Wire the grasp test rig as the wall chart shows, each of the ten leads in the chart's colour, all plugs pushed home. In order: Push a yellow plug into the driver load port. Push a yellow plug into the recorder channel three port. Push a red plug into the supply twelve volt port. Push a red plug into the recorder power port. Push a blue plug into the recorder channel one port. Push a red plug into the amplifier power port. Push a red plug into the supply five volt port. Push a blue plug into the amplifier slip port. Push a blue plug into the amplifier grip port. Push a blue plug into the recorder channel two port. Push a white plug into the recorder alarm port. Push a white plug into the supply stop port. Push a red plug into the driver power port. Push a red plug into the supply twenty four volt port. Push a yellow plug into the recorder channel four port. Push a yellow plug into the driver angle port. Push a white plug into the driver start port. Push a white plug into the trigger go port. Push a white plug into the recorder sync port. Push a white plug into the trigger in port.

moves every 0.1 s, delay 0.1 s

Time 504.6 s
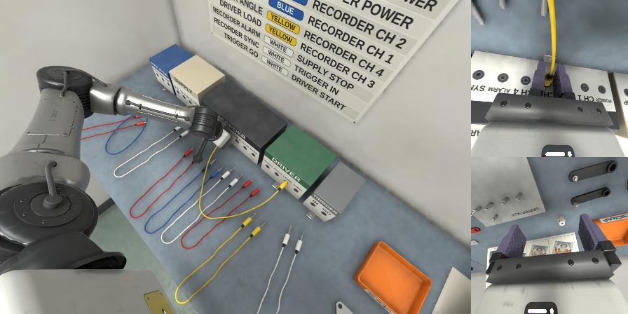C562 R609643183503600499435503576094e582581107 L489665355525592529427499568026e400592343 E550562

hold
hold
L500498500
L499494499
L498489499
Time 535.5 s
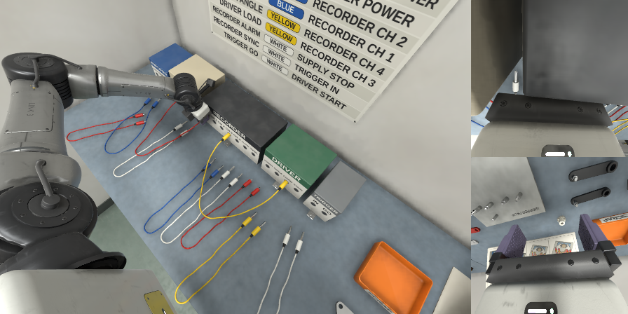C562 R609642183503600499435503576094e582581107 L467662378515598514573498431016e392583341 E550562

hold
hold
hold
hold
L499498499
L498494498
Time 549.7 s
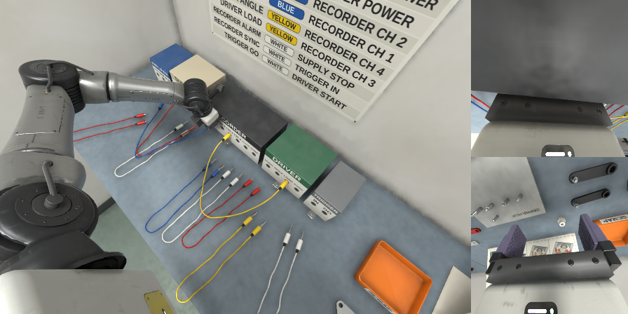C562 R611640178503600499435503576094e584578102 L476659366514598513572498431012e398584337 E550562

L499499499
hold
hold
L499499499500500500515
L499499499500500500510
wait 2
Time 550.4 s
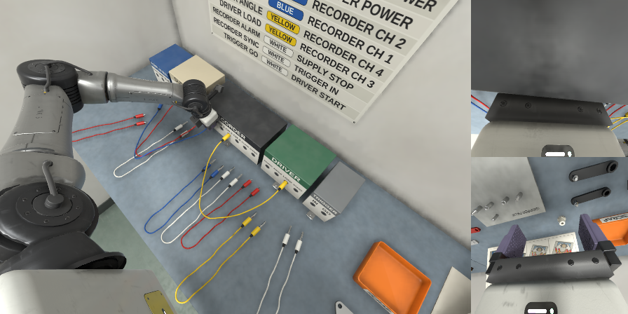C562 R609643183503600499435503576094e582581107 L475662372515598513572498431012e395587342 E550562

hold
hold
L500500499
L499497498
L497493497
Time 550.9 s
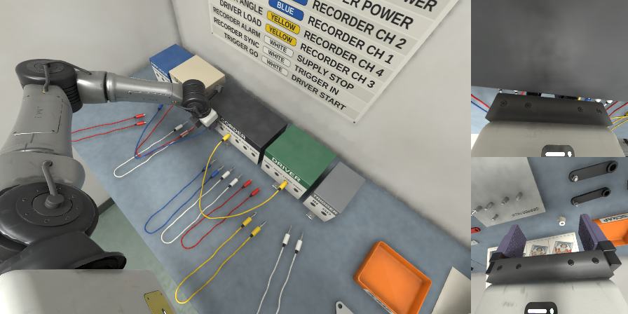C562 R609643183503600499435503576094e582581107 L474661371515598513572498431022e395587342 E550562

L496490497
L496488497
L495488495
L493489493500500500504
L490491489
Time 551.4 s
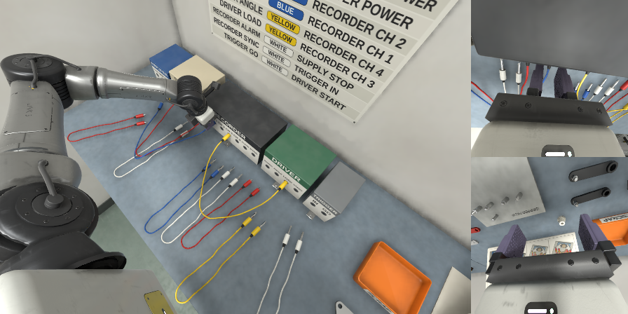C562 R609643183503600499435503576094e582581107 L471655368515598513572499431022e391582340 E550562

L486492486500500500503
L482493484
L479494485
L476497491500503500500
L473499499499507500500
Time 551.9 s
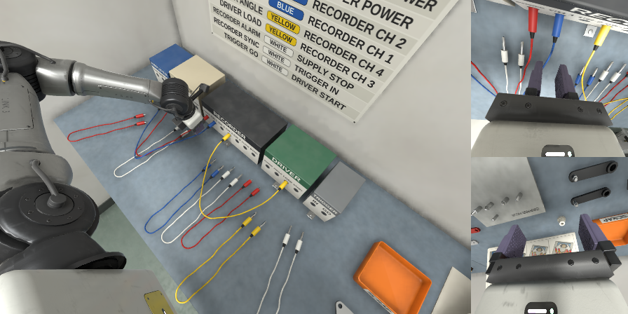C562 R609643183503600499435503576094e582581107 L461652361515598514571499430025e383572336 E550562

L469500508499510500500
L466500515500512500500e484480487
L464501518500513500500
L463501518500513500500
L463501518500513500500
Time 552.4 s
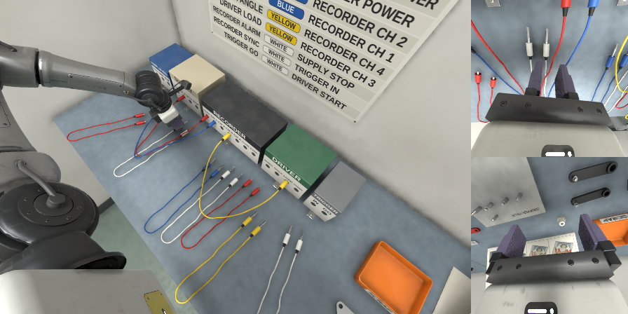C562 R609642183503600499435503576094e582581107 L443652368518598509554498416025e376560330 E550562

L465501518500513500500
L465501518500513500500
L465501518500512500500
L465504518500509500500
L465507519500506500500
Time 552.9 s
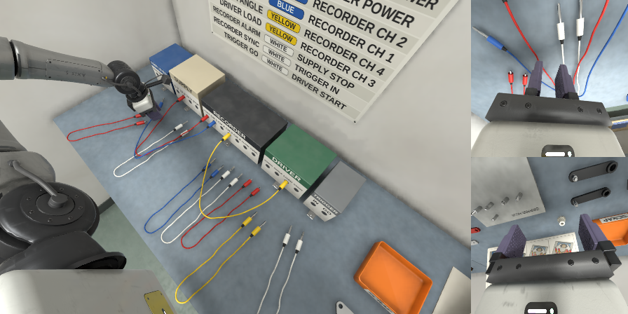C562 R609642183503600499435503576094e582581107 L423653378520598505534498406025e373555326 E550562

L466510518
L467512517
L468512516
L469511515
L474510512
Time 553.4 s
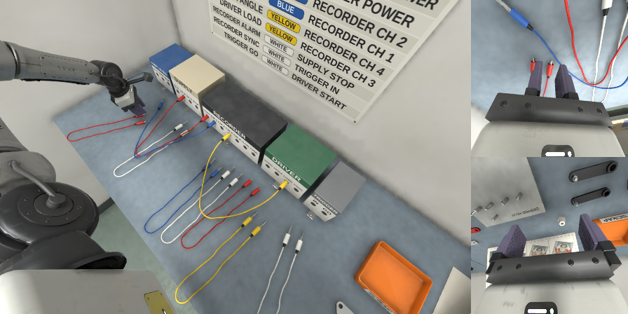C562 R609642183503600499435503576094e582581107 L405659387520598504532498405025e373558327 E550562

L480508508
L487508505
L493508503
L496508502
L498507502
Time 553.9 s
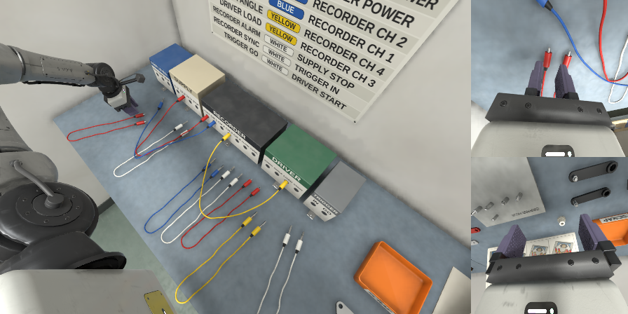C562 R609642183503600499435503576094e582581107 L398663390520598504532498405025e374562328 E550562

L498508502
L499509501
L500510500
L500510500
L500509501
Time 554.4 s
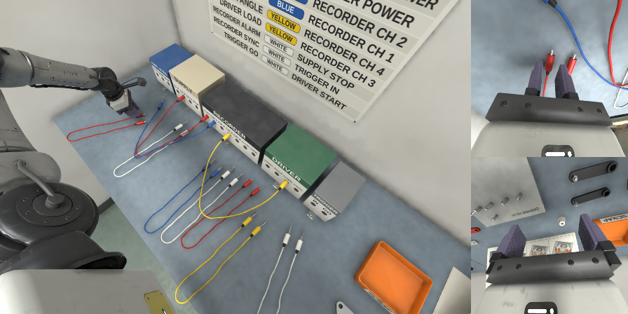C562 R609642183503600499435503576094e582581107 L398668391520598504532498405025e376565330 E550562

L500509501
L500509500
L500508500
hold
L500501500
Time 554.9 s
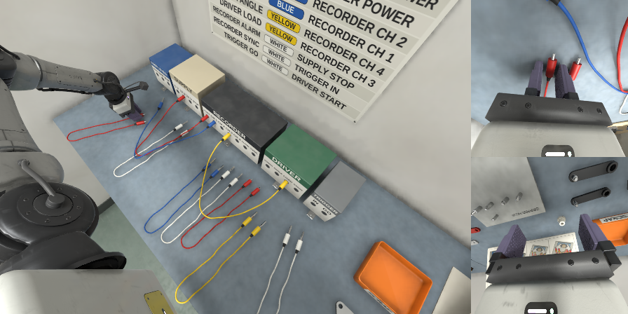C562 R609642183503600499435503576094e582581107 L398672391520598504532498405025e377568332 E550562

hold
hold
L500501500
L500502500500500500475
hold
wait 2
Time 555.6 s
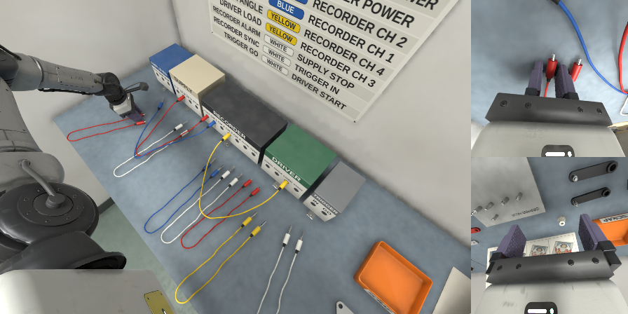C562 R609642183503600499435503576094e582581107 L397673391520598504532498405025e378568332 E550562

hold
hold
hold
hold
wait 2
L500496500
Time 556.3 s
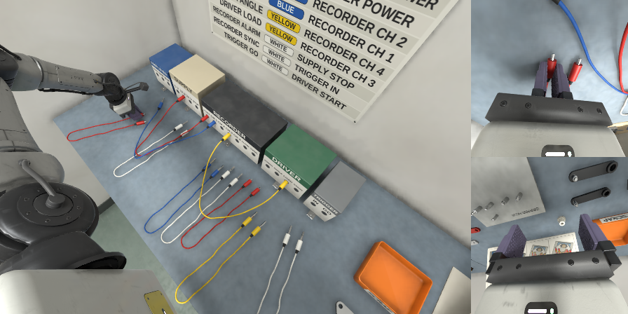C562 R609642183503600499435503576094e582581107 L397673391520598504532498405012e378568332 E550562

L501491500
L500486501
L500484500
L500484501
L500486501
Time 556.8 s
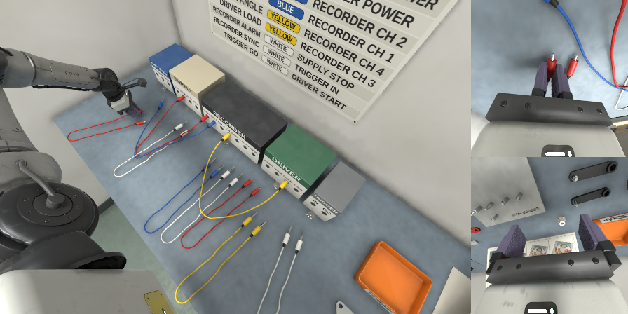C562 R609642183503600499435503576094e582581107 L398666391520598505532498405012e375564330 E550562

L500487503
L500489505501498501500
L499493510503495502500
L498497514505493503500
L497499520507490504500
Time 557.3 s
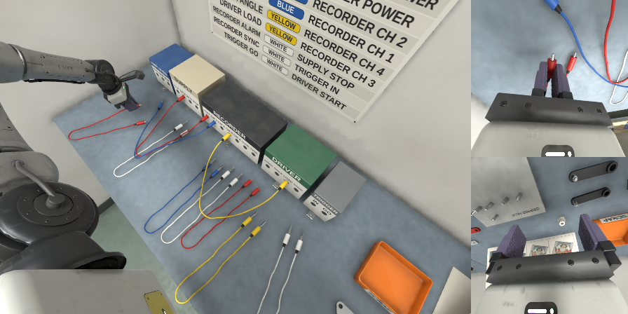C562 R609642183503600499435503576094e582581107 L397661395517598508537501407012e375562329 E550562

L496500524508488504500
L496502527508488504500
L496502528508488505500
L496501527508488505500
L496501526508488505500
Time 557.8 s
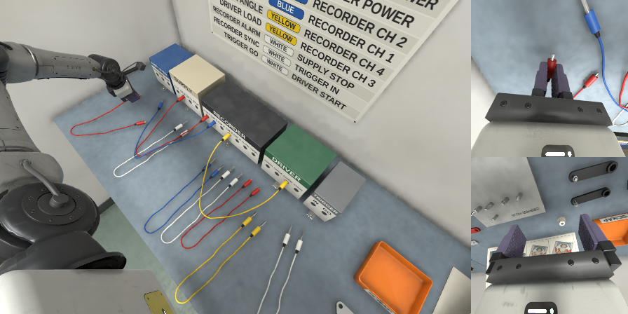C562 R609642183503600499435503576094e582581107 L395661408505597525555518418012e379567333 E550562

L496501523507489505500
L497500520506490504500
L499500517505492503500
L500500513504494502500
L502501509503496502500
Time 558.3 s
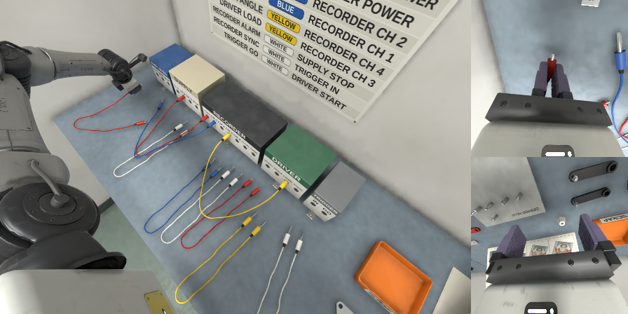C562 R609642183503600499435503576094e582581107 L393662420493593535567530433012e383573336 E550562

L503500507
L505500506
L505499506
L505500506
L506501506
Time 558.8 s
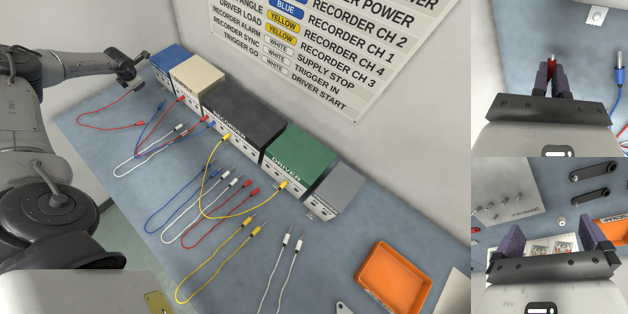C562 R609642183503600499435503576094e582581107 L395661423491593537568533435012e385576337 E550562

L506501505
L505500505
hold
L501500501
hold
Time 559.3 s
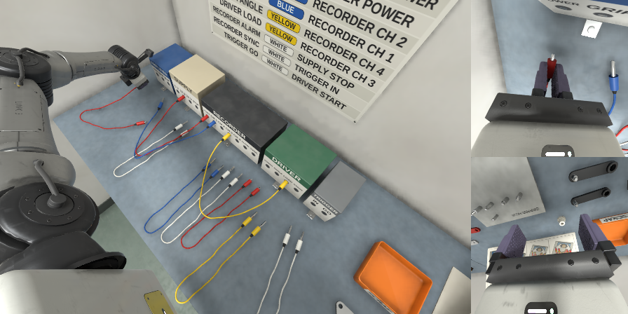C562 R609642183503600499435503576094e582581107 L398662426491593537568533435012e387578338 E550562

hold
L502499502
L504499504
L506500507
L508500508
L510500509
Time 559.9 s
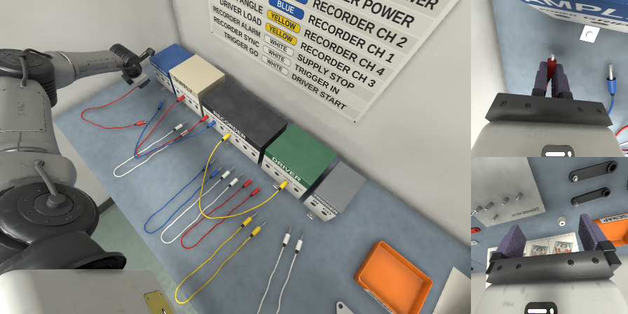C562 R609642183503600499435503576094e582581107 L399662428491593537568533435012e389581339 E550562

L510499509
L509500508
L507500507
L506500506
L504499505
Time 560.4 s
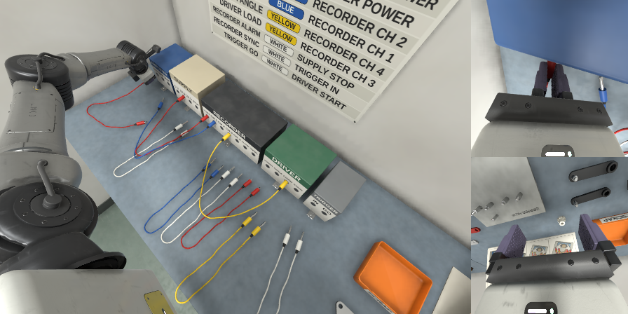C562 R609642183503600499435503576094e582581107 L404662432491593537568533435012e394585341 E550562

L504500504e506500503
L503500503
L503499503
L502500502
L502500503
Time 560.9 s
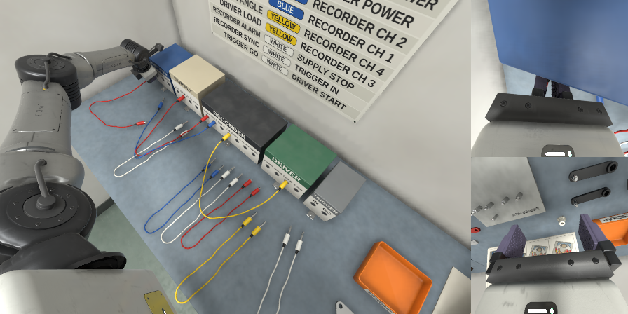C562 R609642183503600499435503576094e582581107 L406661434491593537568533435012e396585343 E550562

L502500503
L502500503
L503500503
hold
L502500503
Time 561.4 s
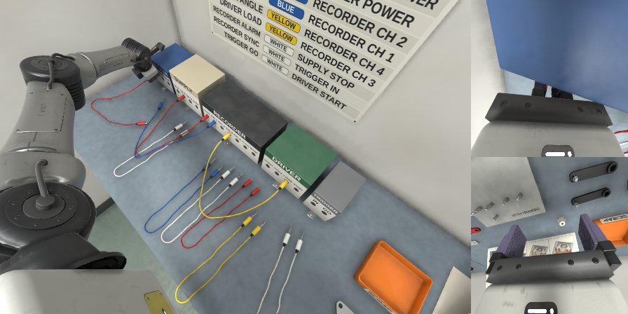C562 R609642183503600499435503576094e582581107 L407661435491593536568533435012e397586343 E550562

L502500503500500499500
hold
hold
L503500503
L503500505
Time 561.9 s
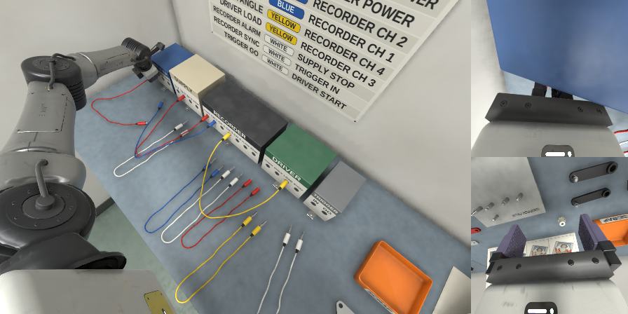C562 R611639178503600499435503576094e584578102 L408658430491593536568532434012e399583338 E550562

L504500506
L505500506
L506500507
L507500507
hold
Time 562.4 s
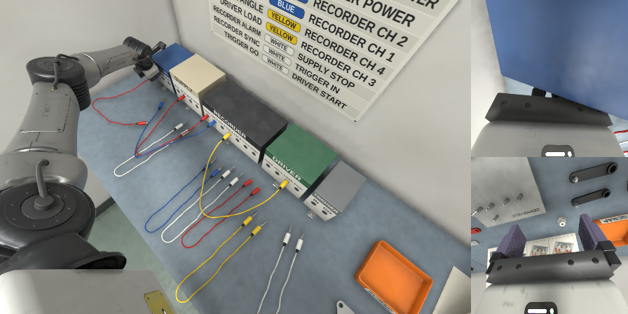C562 R611639178503600498435503576094e584578102 L409658431491593536568532434012e401584339 E550562

hold
L503500504
L502500502
L501500501
L500499500
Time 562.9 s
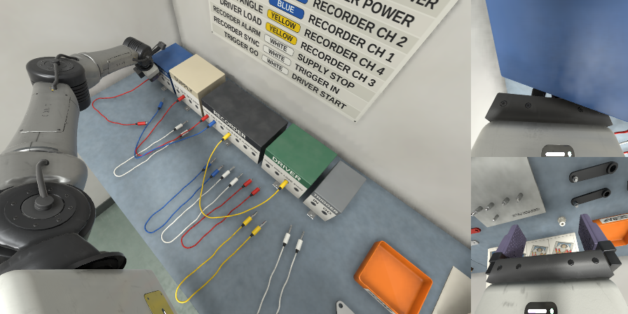C562 R611639178503600499435503576094e584578102 L409658431491593536568532435012e401584338 E550562

hold
L500499500
hold
hold
L500499500500500500514
L500499500500500500510
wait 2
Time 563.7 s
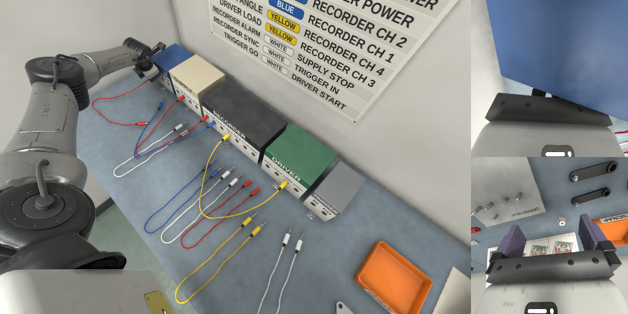C562 R609642183503600499435503576094e582581107 L408662436491593536569532435017e399587344 E550562

hold
hold
L500499498
L499496496
L498492495
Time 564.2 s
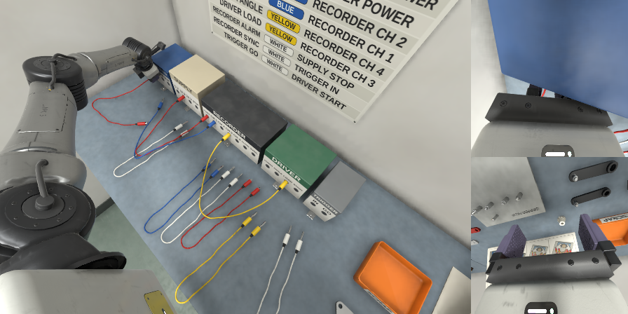C562 R609642183503600499435503576094e582581107 L408661435491593536568532435022e397586343 E550562

L498490494
L498489492
L497490491
L494491489
L490493486
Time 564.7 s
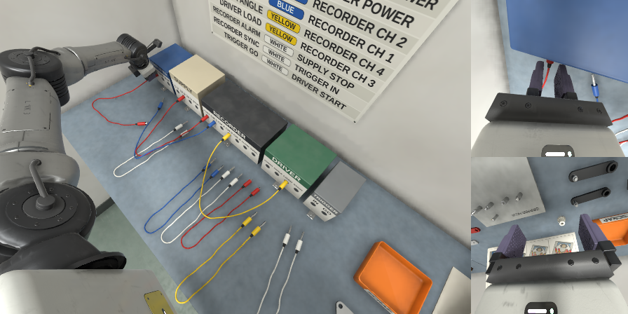C562 R609642183503600499435503576094e582581107 L406655430491593536569532435022e390579340 E550562

L486494482500500500505
L485495479
L487497478499502499500
L491500477497505498500
L495502475495509498497
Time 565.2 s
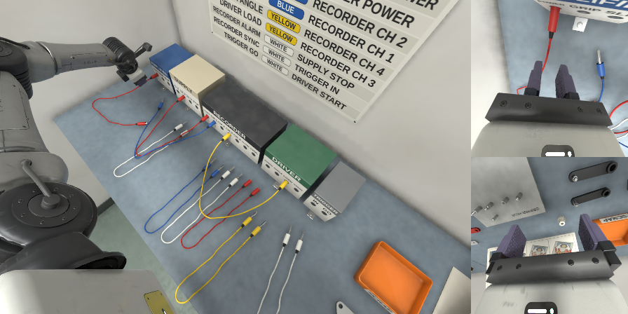C562 R609642183503600499435503576094e582581107 L399653419493593535566530432027e380569334 E550562

L499504474494512497500
L502506472493514497500
L503507471493515497507
L503507471493514497500
L503507471493514496500
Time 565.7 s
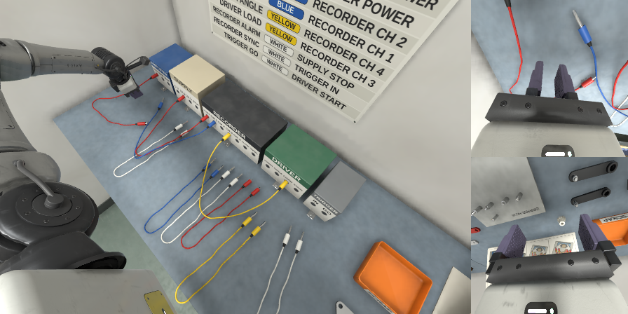C562 R609642183503600499435503576094e582581107 L400656404506597524548518414023e375562330 E550562

L502507471493515496500
L502507471493515497500
L503506472493514497500
L503506474494513497500
L501505477494512497500
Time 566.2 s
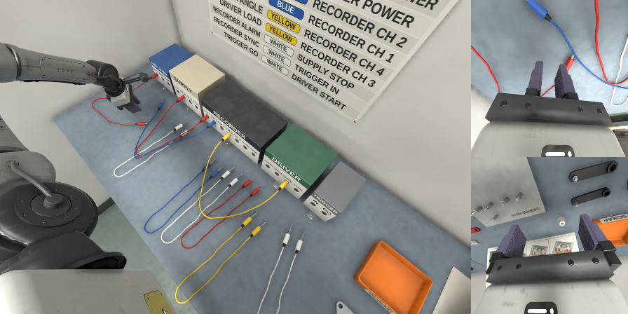C562 R609642183503600499435503576094e582581107 L402660388517598509523505403024e373559326 E550562

L501505481495510498500
L501505487496507498500
L500506492497504499500
L500507496499502500500
L500508497500501500500
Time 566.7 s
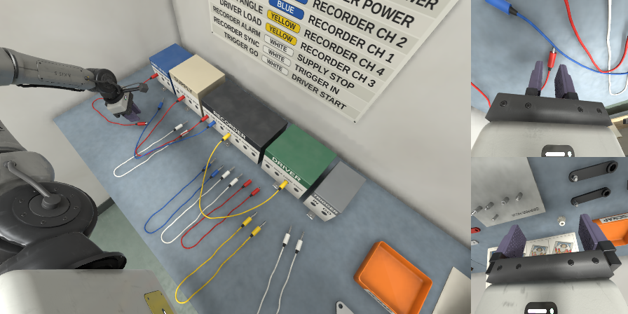C562 R609642183503600499435503576094e582581107 L402663382520598501512498401024e372559326 E550562

L500508497
L500508498
L500508499
L500509500
L500510500
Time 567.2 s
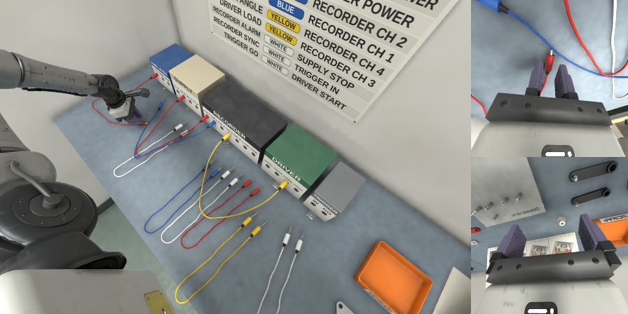C562 R609642183503600499435503576094e582581107 L402668381520598501511498401024e373561327 E550562

L501510500
L501509500
L500508501
L500506501
L500503500
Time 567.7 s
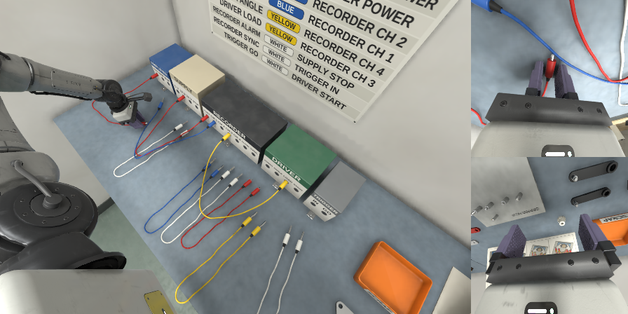C562 R609642183503600499435503576094e582581107 L403673381520598501511498401024e375564329 E550562

hold
hold
L499499500
L498499500500500500476
hold
hold
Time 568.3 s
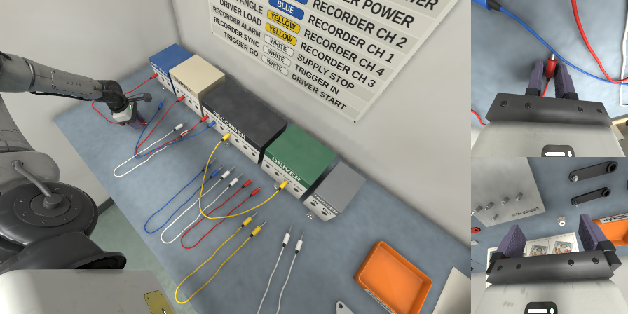C562 R609642183503600499435503576094e582581107 L402672381520598501511498401021e375564329 E550562

hold
hold
hold
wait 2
L501496499
L501492499
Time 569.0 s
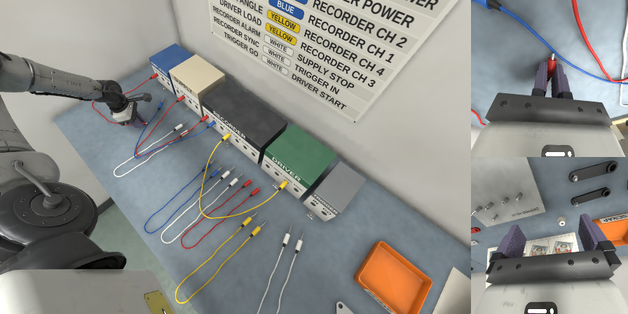C562 R609642183503600499435503576094e582581107 L402672381520598501511498401012e374564329 E550562

L499486500e493494493
L499482501
L500481500
L501483500
L500484501
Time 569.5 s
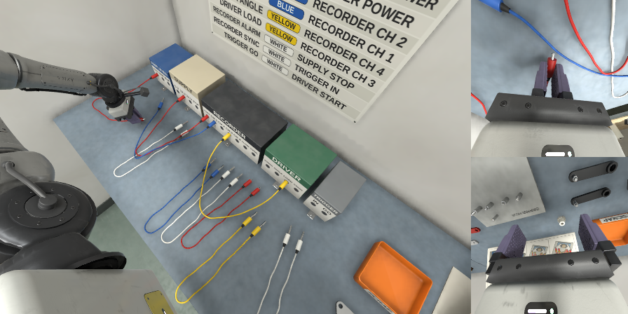C562 R609642183503600499435503576094e582581107 L402664381520598501511498401012e371559325 E550562

L501486502
L502490503500497500500
L505494504500494500500
L509498506499491500500
L512501508499488500500
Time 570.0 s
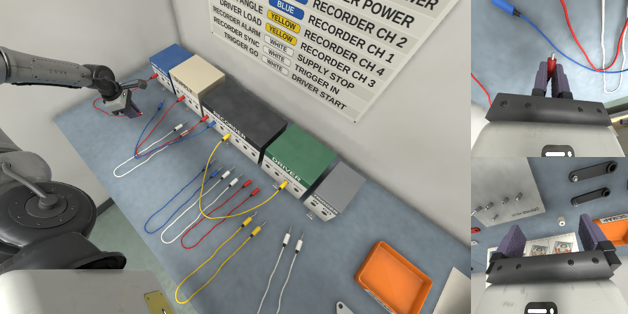C562 R609642183503600499435503576094e582581107 L403658382520598502518498402012e371557324 E550562

L513503510500486500500
L513503511501484500500
L513503511501484500500
L513502512500484500500
L513503511500484500500
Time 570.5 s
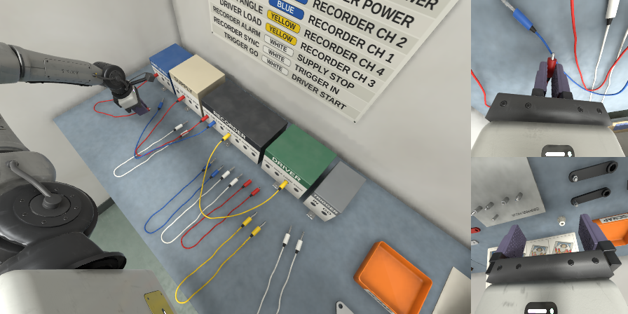C562 R609642183503600499435503576094e582581107 L410660388519598507545498411012e374561328 E550562

L514503510500484500500
L513503510500485500500
L512503509500487500500
L510502508501489500500
L508501508501492500500
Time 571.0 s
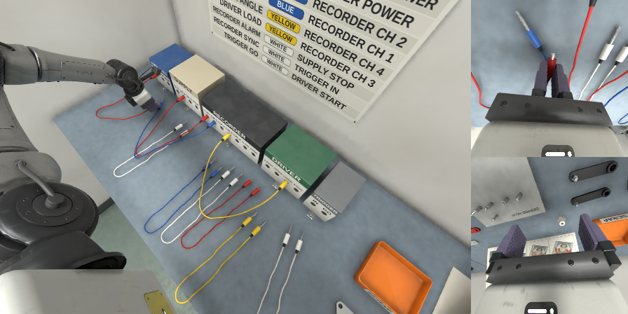C562 R609642183503600499435503576094e582581107 L417661393516598512568498426012e377565332 E550562

L506501507500495500500
L505500505
L505500505500499500500
L506500506
L507500506
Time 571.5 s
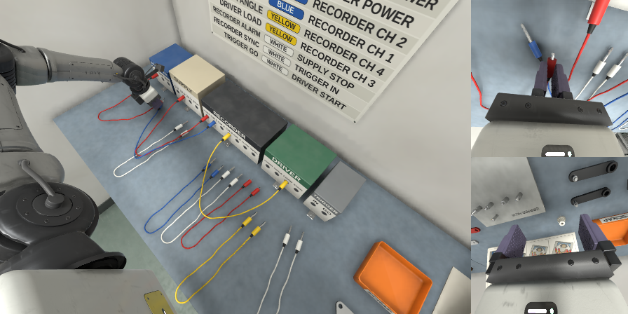C562 R609643183503600499435503576094e582581107 L420662397515598513573498431012e379568333 E550562

L506500506
L506500506
L506500505
L504500503
hold
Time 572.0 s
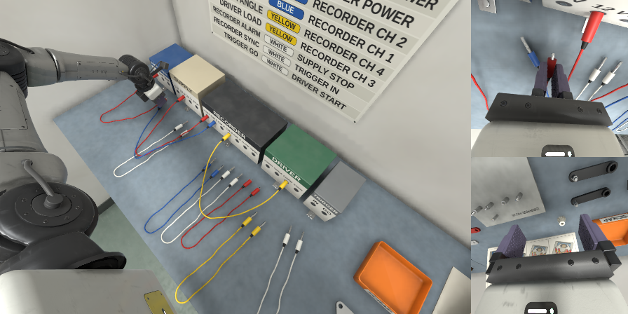C562 R609642183503600499435503576094e582581107 L424662400515598513573498431012e381570335 E550562

hold
L501500502
L503500504
L506500506
L508500507
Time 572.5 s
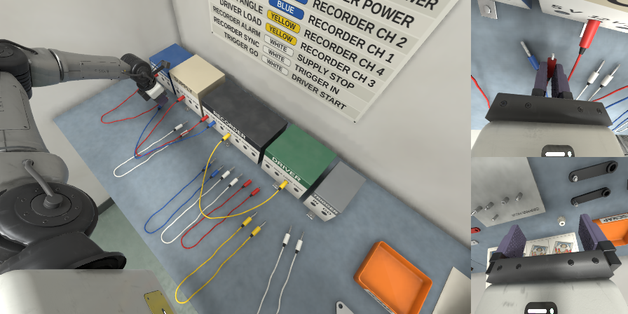C562 R609642183503600499435503576094e582581107 L425662401515598513573498431012e382572336 E550562

L509500509
L509500510
L508500509
L507501508
L505501506
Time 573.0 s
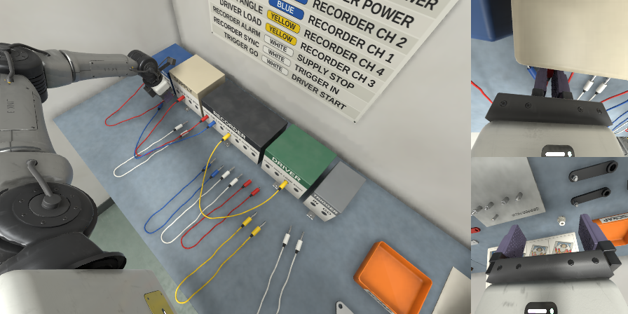C562 R609642183503600499435503576094e582581107 L430662406515598513573498431012e386576338 E550562

L504500505
L504500504
L504500503
L503499503
L502499503
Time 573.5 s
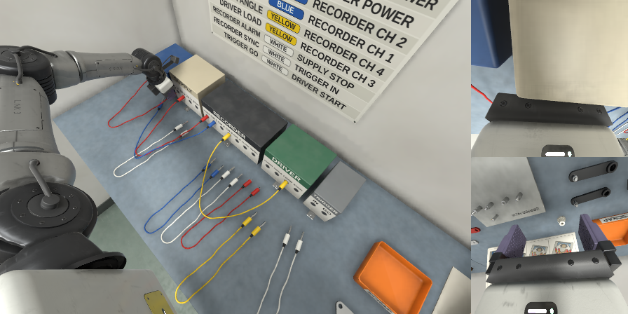C562 R609642183503600499435503576094e582581107 L432662408515598513573498431012e388578339 E550562

L502500502
L503500502
L503500503
L503500503
L502500502500500500500
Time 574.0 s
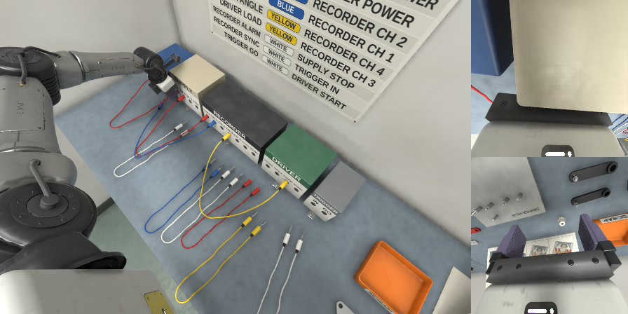C562 R609643183503600499435503576094e582581107 L433662409515598513572498431012e389579340 E550562

L502500502
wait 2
L503500503
L504500504
L505500505
L505500506
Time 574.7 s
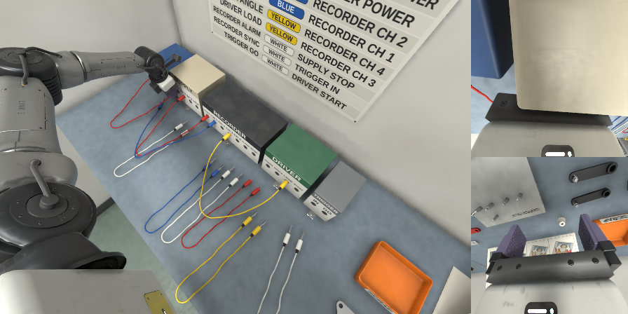C562 R611639178503600498435503576094e584578102 L435658404515598513572498431012e391576335 E550562

L506500506
L506501507
hold
hold
hold
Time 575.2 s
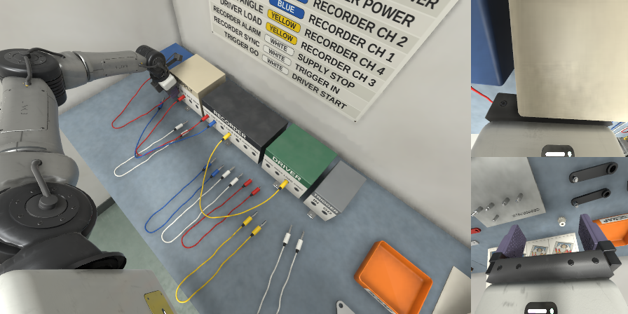C562 R611639178503600498435503576094e584578102 L436658405515598512572498431012e392577335 E550562

L503500503
L502500502
L500500501
L499501500
hold
hold
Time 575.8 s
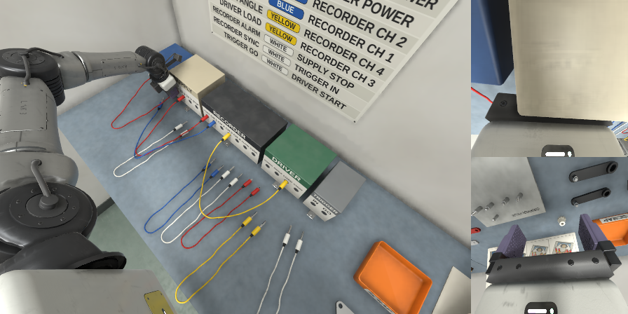C562 R609642183503600499435503576094e582581107 L434662410515598513572498431012e390580340 E550562

hold
L499501500500500500514
L499500500500500500510
hold
hold
L500498499
